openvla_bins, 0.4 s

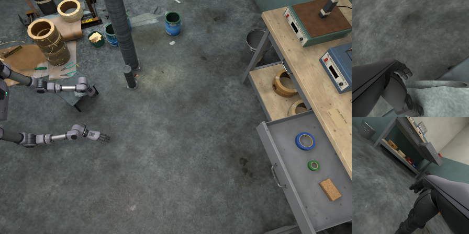R -605 179 1980, 38 49 79, 91 -6 -40, 96, tips 15 -12 123, 26 105 124, 5 106 125, -16 106 122, -40 102 103. L -824 -222 2242, -45 -2 89, -65 -67 -35, 77, tips 15 0 124, 25 -92 126, 5 -92 125, -15 -92 122, -37 -91 108. Base. Camera 2186, 0 -38 -93

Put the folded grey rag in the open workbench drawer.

128 128 128 128 128 128 255 128 128 128 128 128 128 128 128 128 128 128 128 128 128 128 125 125 127 129 127 128 188 128 132 127 128 133 128 128 134 128 128 133 128 129 134 129 128 128 128
